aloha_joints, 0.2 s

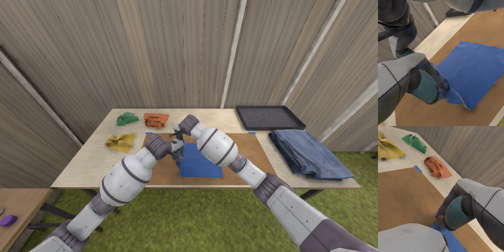R joints 47 18 -50 97 22 -75 31, 691 63 914, 1 1 -100, 92 38 1, 0, tips 19 44 154, 26 60 154, 6 61 153. L joints 25 28 -35 123 20 -83 25, 550 65 916, 0 0 -100, -93 36 0, 0, tips 21 -44 154, 31 -62 155, 6 -60 153. Torso joints 562. Base. Head 0 42. Camera 121 -1 1549, 74 0 -67, 0 -100 0
[0.443, 0.495, -0.606, 2.139, 0.353, -1.442, 0.438, 0.00, 0.021, -0.044, 0.154, 0.031, -0.062, 0.155, 0.006, -0.060, 0.153, 0.816, 0.312, -0.878, 1.701, 0.392, -1.310, 0.534, 0.00, 0.019, 0.044, 0.154, 0.026, 0.060, 0.154, 0.006, 0.061, 0.153, 0.562, 0.000, 0.000, 0.000, -0.001, 0.732]

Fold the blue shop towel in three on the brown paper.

[0.486, 0.456, -0.624, 2.154, 0.349, -1.508, 0.450, 0.00, 0.024, -0.074, 0.142, 0.029, -0.043, 0.146, 0.006, -0.054, 0.150, 0.830, 0.345, -0.851, 1.740, 0.435, -1.342, 0.514, 0.00, 0.025, 0.074, 0.143, 0.029, 0.043, 0.147, 0.007, 0.055, 0.150, 0.562, 0.000, 0.000, 0.000, -0.001, 0.731]
